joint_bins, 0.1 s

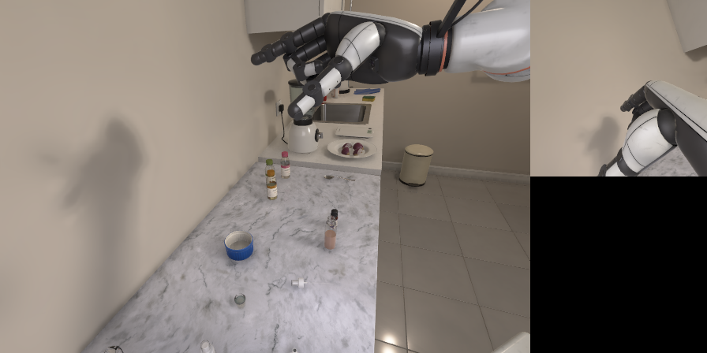R joints -34 -29 108 21 22 28, 447 378 547, 20 90 -38, 94 -8 33, 97, tips 21 -16 175, 22 143 178, 9 62 109, -14 57 96, -31 55 87. Torso joints 453. Camera 72 555 612, 81 -32 -49, -40 -92 -7

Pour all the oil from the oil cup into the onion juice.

127 127 130 123 127 134 164 128 132 128 128 124 128 128 128 128 128 128 128 128 128 128 128
